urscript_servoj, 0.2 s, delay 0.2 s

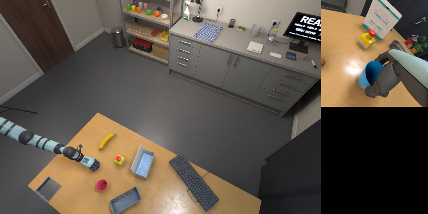R joints -14 37 51 0 -52 0, 666 187 65, 0 0 -100, 97 25 0, 68, tips 15 7 124, 24 88 125, 5 90 126, -14 86 122, -36 86 109. Torso joints 401. Base. Camera 1361 68 1442, -30 51 -80, 86 51 0
servoj([-0.2500, 0.6457, 0.8981, -0.0074, -0.9015, -0.0005])
rq_move(76)
set_thumb([0.015, 0.007, 0.124])
set_index([0.024, 0.088, 0.125])
set_middle([0.005, 0.090, 0.126])
set_ring([-0.014, 0.086, 0.122])
set_little([-0.036, 0.086, 0.109])
set_torso([0.401])
set_base([0.000, 0.000, 0.0000])

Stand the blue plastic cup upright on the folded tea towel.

servoj([-0.2500, 0.6434, 0.9160, -0.0076, -0.9171, -0.0003])
rq_move(119)
set_thumb([0.015, 0.014, 0.124])
set_index([0.024, 0.085, 0.125])
set_middle([0.005, 0.088, 0.125])
set_ring([-0.014, 0.083, 0.122])
set_little([-0.036, 0.084, 0.110])
